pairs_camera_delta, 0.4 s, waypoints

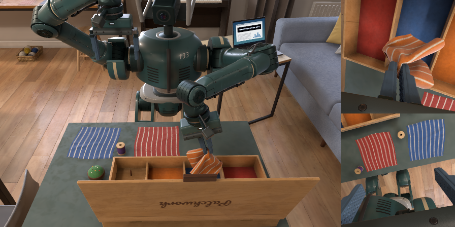R -167 -183 805, 0 79 62, -100 1 -1, 110. L 113 109 785, 29 78 56, -96 23 17, 6. Base. Camera 746, 0 -79 -62

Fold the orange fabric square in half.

R: position x=+0 y=+0 z=+0 | L: position x=-30 y=+42 z=-5 rotation rx=-1.2 ry=-0.5 rz=+1.1 | base forward=-1 left=+0 turn_left=+0.0
